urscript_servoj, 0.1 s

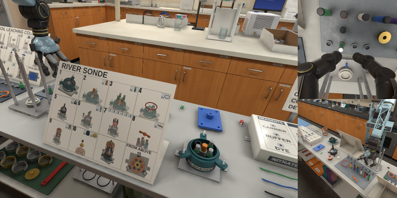R joints -23 49 -16 97 20 38 98, 749 134 125, 0 0 -100, -21 -98 0, 22, tips 0 -24 176, 30 125 157, 0 21 178, -30 125 157. Torso joints 605. Base. Camera 3 -413 480, 86 6 -51, 11 -99 6
servoj([-0.3982, 0.8506, -0.2866, 1.6865, 0.3514, 0.6584, 1.7038])
rq_move(219)
set_thumb([0.000, -0.024, 0.176])
set_index([0.030, 0.125, 0.157])
set_middle([0.000, 0.021, 0.178])
set_ring([-0.030, 0.125, 0.157])
set_torso([0.605])
set_base([0.000, 0.000, 0.0000])

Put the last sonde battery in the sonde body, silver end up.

servoj([-0.4159, 0.8854, -0.2731, 1.6895, 0.3681, 0.6180, 1.7153])
rq_move(218)
